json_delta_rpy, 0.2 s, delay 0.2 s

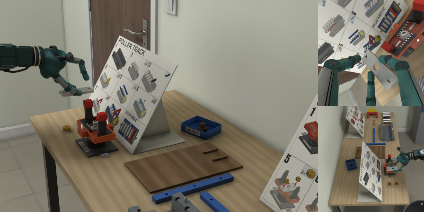R 296 -276 171, 61 -26 -74, -68 29 -67, 46, tips 0 -35 152, 25 15 156, -26 15 156. Base. Camera -615 -1254 646, 75 54 -38, 59 -81 1

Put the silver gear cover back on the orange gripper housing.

{"arm": {"position": {"x": -16.5, "y": -34.5, "z": -1.3}, "rotation": {"roll": 0.0, "pitch": -0.1, "yaw": -0.8}, "grip": 0.21}}
